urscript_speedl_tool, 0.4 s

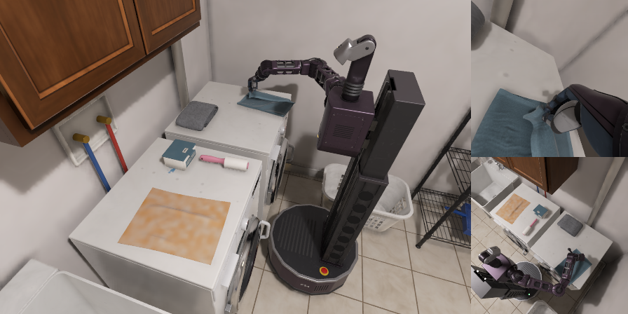R 98 760 1413, 0 100 -1, -57 1 82, 0, tips 15 40 101, 18 51 106, 4 46 104, -11 42 102, -23 43 92. Camera 1672, 0 67 74, 100 0 0

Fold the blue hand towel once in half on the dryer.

speedl(in_tool([-0.071, 0.083, 0.053, -0.09, 0.02, -0.26]), a=5)
rq_move(255)
set_thumb([0.000, 0.000, 0.000])
set_index([-0.003, -0.002, -0.002])
set_middle([0.000, 0.000, 0.000])
set_ring([0.000, 0.000, 0.000])
set_little([0.000, 0.000, 0.000])
